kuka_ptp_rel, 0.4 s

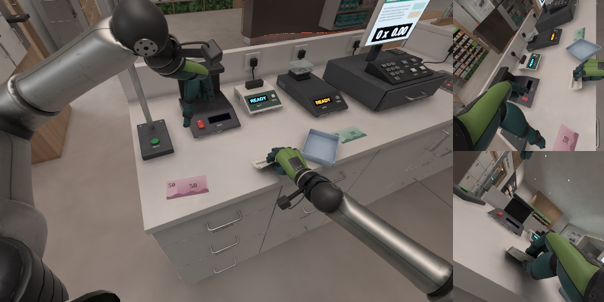R joints 51 27 -75 96 3 -21 55, 589 80 941, 43 47 -77, 53 56 64, 0, tips 16 41 123, 21 55 125, 4 54 125, -12 51 122, -27 53 109. L joints 79 64 -52 125 70 -97 55, 474 266 1174, 0 0 -100, -100 -3 0, 96, tips 15 12 123, 21 -106 124, 4 -106 125, -13 -107 122, -28 -104 102. Camera 123 33 1453, 63 29 -72, 41 -91 0

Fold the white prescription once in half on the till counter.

R: PTP_REL {A1 -0.03, A2 0.05, A3 0.03, A4 0.07, A5 -0.01, A6 0.01, A7 0.00}
R: GRIP(0.6)
R: SET_thumb({thumb_x 0.0, thumb_y -1.7, thumb_z 0.8})
R: SET_index({index_x 0.2, index_y 0.8, index_z 1.1})
R: SET_ring({ring_x 0.0, ring_y -1.6, ring_z 0.4})
R: SET_little({little_x -0.1, little_y -1.0, little_z 0.0})
L: PTP_REL {A1 0.04, A2 -0.05, A3 0.00, A4 0.05, A5 0.00, A6 -0.07, A7 0.07}
